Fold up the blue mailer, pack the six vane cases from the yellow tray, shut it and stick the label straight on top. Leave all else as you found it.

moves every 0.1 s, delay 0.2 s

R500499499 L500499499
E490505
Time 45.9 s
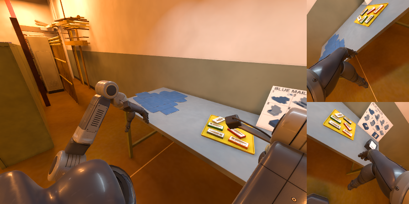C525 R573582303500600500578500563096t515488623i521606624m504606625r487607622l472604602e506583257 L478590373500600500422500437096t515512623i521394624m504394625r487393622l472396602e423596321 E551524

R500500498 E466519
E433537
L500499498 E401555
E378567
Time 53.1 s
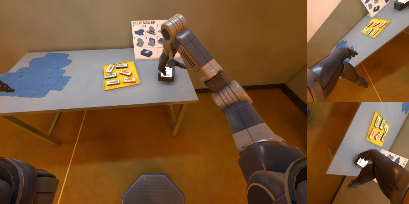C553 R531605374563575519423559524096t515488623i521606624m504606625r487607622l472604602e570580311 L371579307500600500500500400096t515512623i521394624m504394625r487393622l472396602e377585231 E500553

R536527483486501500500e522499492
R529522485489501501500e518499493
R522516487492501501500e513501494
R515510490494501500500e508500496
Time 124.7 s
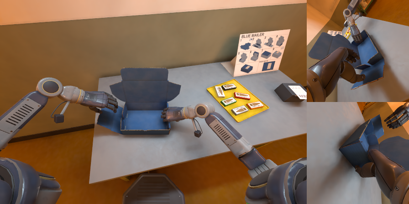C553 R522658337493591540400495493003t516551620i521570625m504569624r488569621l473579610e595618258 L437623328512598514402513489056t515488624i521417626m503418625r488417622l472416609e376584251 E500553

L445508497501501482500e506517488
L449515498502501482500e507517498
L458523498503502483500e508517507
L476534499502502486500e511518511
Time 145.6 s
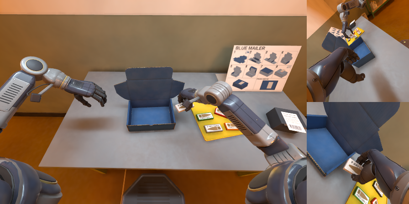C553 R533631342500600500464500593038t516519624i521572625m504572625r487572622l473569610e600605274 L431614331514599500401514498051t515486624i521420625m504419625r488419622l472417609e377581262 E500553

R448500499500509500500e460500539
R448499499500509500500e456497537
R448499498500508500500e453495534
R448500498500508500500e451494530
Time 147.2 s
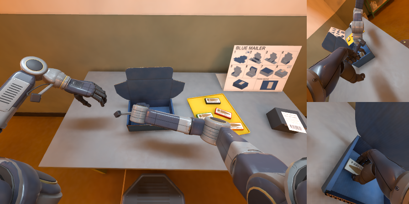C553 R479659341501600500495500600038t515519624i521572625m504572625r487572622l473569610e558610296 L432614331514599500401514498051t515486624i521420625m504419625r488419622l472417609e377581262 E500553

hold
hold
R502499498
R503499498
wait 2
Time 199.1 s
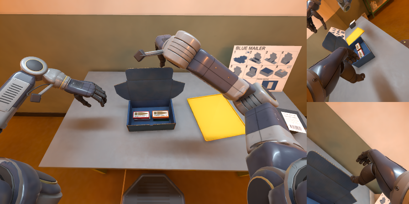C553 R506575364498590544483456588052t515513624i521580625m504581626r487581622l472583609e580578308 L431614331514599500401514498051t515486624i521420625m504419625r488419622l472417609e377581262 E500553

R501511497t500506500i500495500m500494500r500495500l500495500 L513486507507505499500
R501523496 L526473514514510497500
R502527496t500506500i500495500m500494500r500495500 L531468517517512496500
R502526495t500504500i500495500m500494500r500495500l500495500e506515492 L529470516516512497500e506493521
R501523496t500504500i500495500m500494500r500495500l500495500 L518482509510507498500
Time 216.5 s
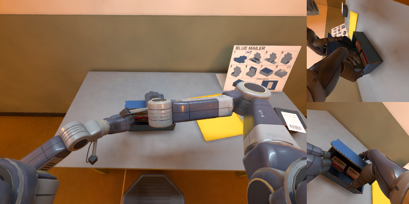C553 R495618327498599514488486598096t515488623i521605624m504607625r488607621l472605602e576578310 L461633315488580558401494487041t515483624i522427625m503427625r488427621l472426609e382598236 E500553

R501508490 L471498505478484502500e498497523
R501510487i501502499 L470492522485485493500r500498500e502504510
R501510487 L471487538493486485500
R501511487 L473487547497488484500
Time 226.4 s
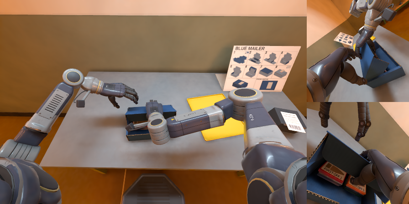C553 R495636332496595529489470595067t515506625i521588625m504588626r487586622l472589609e575583309 L467621332533594503406533491084t515503624i521404625m504404625r487403621l473403606e392604268 E500553

Ri499484500 L502508492
Rt500504500m500487499
Ri500483500r500498500
Ri500483499m500487499
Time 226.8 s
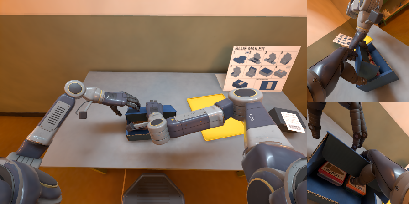C553 R494636332496595530489470595065t515507624i521587626m504587626r487586622l472589609e575583309 L469625328534594503407535491084t515503624i520404625m504404625r487403621l473403606e393608263 E500553

hold
R502508498495500499500m501486499r500499500 Li501500501
R501503498498500500500e499498501
R500495498m501487498e500495502
R500487497494500500500r500501500e502492502
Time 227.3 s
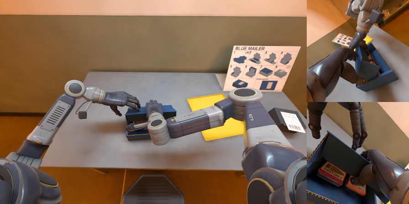C553 R494636332496595532489468594062t515508624i521585626m504585626r487585622l472589609e575583309 L469625328534594503407534491085t515503624i521403626m504404625r487403621l473403606e393608262 E500553

R501480494488500499500t501502500m500492498e505488502
R502476491481500498500i499493499m500496499e506485502 Li501503500
R501480489480500498500i499497500m500501500r500501500 L501502497500501501500i502505500
R501488487484500498500t500504500i500501500m500507501
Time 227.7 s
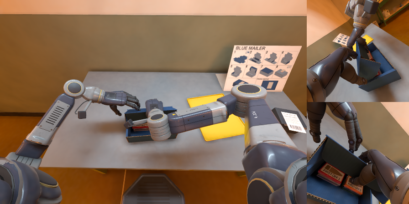C553 R495629329498599517488483598054t515506624i521575625m505575624r487586622l472589609e576578310 L468624328535594503407535491086t515503624i520401625m504404625r487403621l473403606e393608262 E500553

R501495491490500498500i500504500m499510501 Li501505501
Rt500504500i500504500m499508501 L500500499
R500499498499500500500i500503500
Ri501503500m500502500
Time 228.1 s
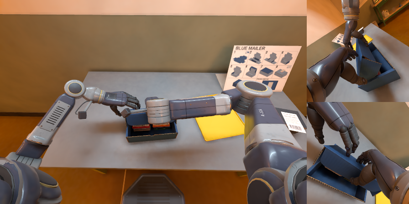C553 R495625325500600501488499599060t515507624i520580625m504584625r487587622l472589609e576577310 L468625327534594503406534491085t515503624i521403625m504404625r487403621l473403606e393608262 E500553

R501500500i501503500
Rt500504500i501504500
R501502499501500500500i500503500 Lt500495500i500506500m500505500r500506500l500502501
R501506495507500500500 Lt500489500l500508503
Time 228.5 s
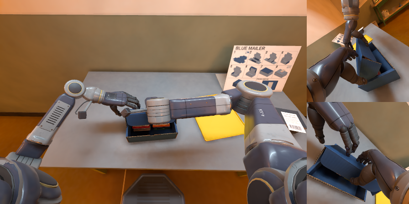C553 R495625325500600501488499599063t515507624i521584625m504586625r487587622l472589609e576577310 L468624327534594503406534491084t515503624i521404625m504404625r487403621l473403606e393608262 E500553

R502511490513500501500t499504500 L498498500t500494500m500505500r500506500l500508503
R502514488516500502500t499504500 L488489503500499501500t499496500i500505500m500505500r500505500l500503501
R502515488516500502500e491507501 L481483504499497503500t499501500i500501500m500501500l500502501
R501515489515500501500 L482488500498494506500t500491500i500504500m500502500
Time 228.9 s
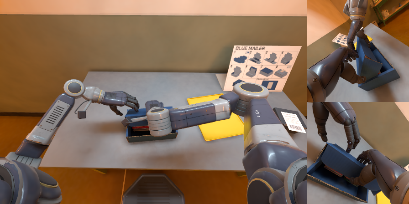C553 R495629322498599517488483598063t515508624i521586625m504586625r487587622l472589609e574580310 L466623328534594503406534491070t515495625i521410625m504410625r487411621l473410609e392606262 E500553

R501515491514500501500 L487495496497491509500t500498500i500502500m500503500
R501515491509500501500t499502500 L491500493496489511500t500492500i500506500
R502514492502499501500 L493502493496489511500t500502500i500501500e489486496
R502511494494499500500t500501500 L495503493496489511500
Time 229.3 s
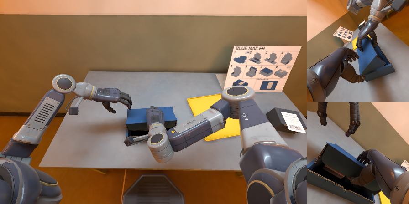C553 R496635319496593536489464593064t515509624i521587625m504587625r487587622l472589609e569584310 L459620327521598502405521478062t515491625i521414625m504413625r487413621l473411609e388602261 E500553

R501508496489499499500 L495503492496489511500i500498500
R501504498491500499500m500497500 L494503493496489511500
R501502499i500498500 L494503493497489511500
Ri500497500 L494503493497489511500
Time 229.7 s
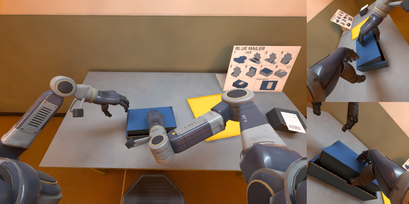C553 R496638318496596527488473596066t515507624i521587625m504589625r487587622l472589609e572585309 L455622324505600498408504461063t515492625i521414625m504414625r487413621l473411609e384596260 E500553

Rm501496501 L495503493497490510500
L498502495498495506500
Rt501504500m501495501 L500500498
hold
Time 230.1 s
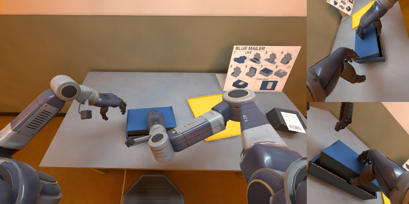C553 R496638318497596527488473596066t515506624i521587625m504588625r487587622l472589609e572585309 L453623322492599494415490449063t515492625i521414625m504414625r487413621l473411609e382592262 E500553

hold
R501503497497499500500t500499501i500504501m500501501r500506500l500505498
R501503496496499499500t500493501i500510501m500507501r500510500l500509497
R501502495495500499500t500492500i500511500m500508500
R501501495495500499500t500494500m500507500l500504499e502497501
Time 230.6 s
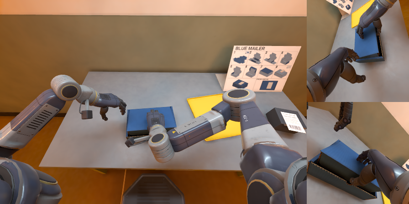C553 R496638317497597525487474596070t515504625i521589626m504589626r487590622l472591608e572585309 L453623322492599494414490449063t515492625i521414625m504414625r487413621l473411609e382592262 E500553

R501501496495499500500i500501499m500504499
R501501496496499500500t500499500
R501501495495500499500m500501500
R501502494494500499500i500498500m499499500l500502499
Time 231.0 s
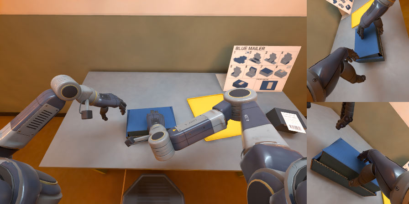C553 R496638315497598519487480597087t515496625i521598625m504598625r487596622l472596607e573584309 L453623322492599494414490449063t515492625i521414625m504414625r487413621l473411609e382592261 E500553

R501507494490500499500i500496501m499497501
R501511494487500499500m500495501
R501513495490500499500i500496501m500494501
R501511496494500499500m500492501
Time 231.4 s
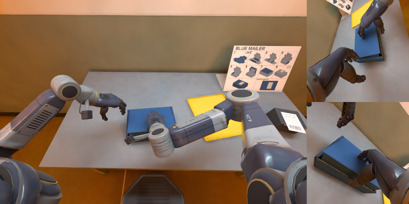C553 R496640313499600509487491599088t515497625i521597625m504602625r487596622l473595607e575585308 L453623322492599494414490449063t515492625i521414625m504414625r487413621l473411609e382592261 E500553

R501502498496500499500i500501500m500492501e501498501
R501495498m500491501e502494503
R501490498m500490501e502495502
R501487499m500497500e502494502
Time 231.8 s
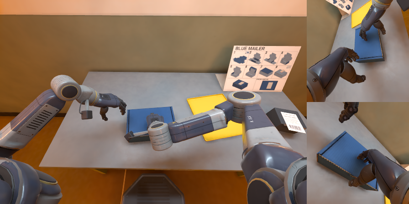C553 R496642313500600501487499599085t515497625i521596626m504599625r487596622l473596607e575585308 L453623322492599494414490449063t515492625i521414625m504414625r487413621l473411609e382592262 E500553

R501490499m500502500
Rm500504500
hold
hold
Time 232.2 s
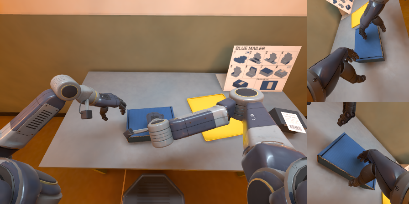C553 R496638312500600500487500599083t515497625i521596626m504594626r487596622l473596607e575583309 L453623322492599494414490449063t515492625i521414625m504414625r487413621l473411609e382592261 E500553

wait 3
R501500499
hold
hold
R504481497501500500500t500502500i500497500m500497500r500496500l500496502 L481500512
R508465497504501500500t500510500i500489500m500489500r500488500l500488503 L460500524e495493495
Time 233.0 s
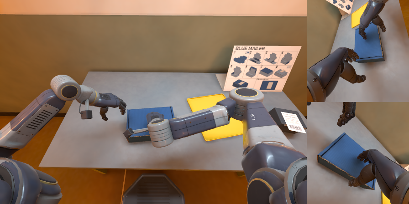C553 R497638312500600500487500599084t515497625i521596626m504596626r487596622l473596607e575583309 L453623322492599494414490449063t515492625i521414625m504414625r487413621l473411609e382592261 E500553

R520469508511503500500i500489500m500489500r500488500l500488502 L452499528e495491498
R531481521518505500500t500509500i500489500m500489500r500488500l500489500 L452499528e497492503
R538487529521506500500t500509500i500489500m500488500r500488500e531481491 L453499529e498491507
R540489531522506499500t500509500i500489500m500488500r500488500l499492499e530481489 L454499529e499490511
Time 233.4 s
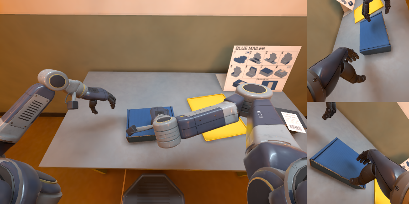C553 R505626317500599516491484598063t515507625i521584626m504585626r487584622l473581610e581577308 L434623334492599493414490449063t515492625i521414625m504414625r487413621l473411609e380589260 E500553

R539491531522506499500t500509500i500488500m500487500r500488500l500495500e528484487 L454499528500499501500e500489514
R538491530522506499500t500509500i500494500m500494500r500495500l500494500e526486486 L454500528e501489517
R538491531522506500500t500511500i500494500m500495500r500496500l500495500e523488486 L453499528e503487521
R538491531522506500500t500504499i500496499m500497499e520490487 L456499526e505487524
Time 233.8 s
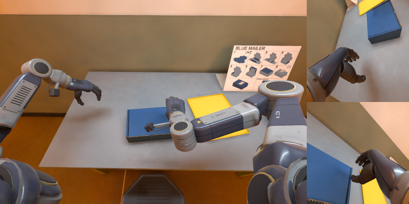C553 R522621332504588547499453588038t515517625i521571626m504570626r487570622l473574609e593570303 L412623346492599493415490449063t515492625i521414625m504414625r487413621l473411609e380584265 E500553

R538491531522506499500t501514496i500489497m500494498e516493488 L474499515e503491514
R538492531522506499500t500504499i500498499m500498499e517503485 L492499504
R538491531522506500500t500512497i500496499m500497499e521519476
R535492529520506500500t499497502i500505502m500502501e519523476
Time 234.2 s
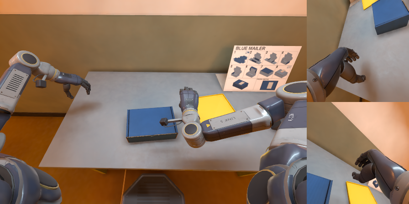C553 R538617347510568572506427568019t516530623i521563624m504565624r487568622l472570609e602567296 L400623354492599493415490449063t515492625i521414625m504414625r487413621l473411609e381581271 E500553

R522496517513503500500t500501500i500500501m500500501e510514486 L502499499500500500500
R508498505505501500500t500494502i500503501m500502501e502505496
Re499500501 L500500499
R499499499i500502500
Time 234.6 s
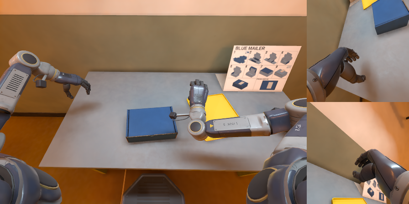C553 R548614356514553584509415552021t515530624i521565625m504566625r487568622l472570609e607573290 L400623354492599493415489449063t515492625i521414625m504414625r487413621l473411609e380581271 E500553

hold
hold
B499498500
B497493499
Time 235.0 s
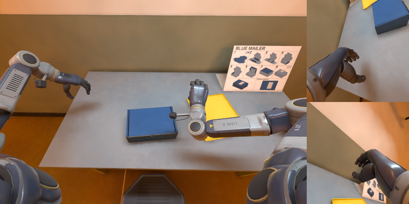C553 R548614356514553584509415552025t515527624i521567625m504567625r487568622l472570609e607573290 L400623354492599493415489449063t515492625i521414625m504414625r487413621l473411609e381581271 E500553

L501499499 B495486499
B492479498
B489471498
B486464497
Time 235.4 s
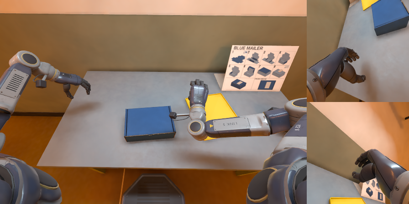C553 R548614356515553584509415552025t515527624i521567625m504567625r487568622l472570609e608573289 L401623354492599493415490449063t515492625i521414625m504414625r487413621l473411609e382581271 E500553

B484458497
B482453496
B480448496
B478444495
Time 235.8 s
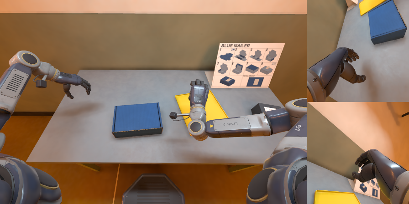C553 R548614356514553584509415552025t515527624i521567625m504567625r487568622l472570609e607573290 L400623354492599493415490449063t515492625i521414625m504414625r487413621l473411609e381581271 E500553

B476441495
B475438495
B475436495
B475435495
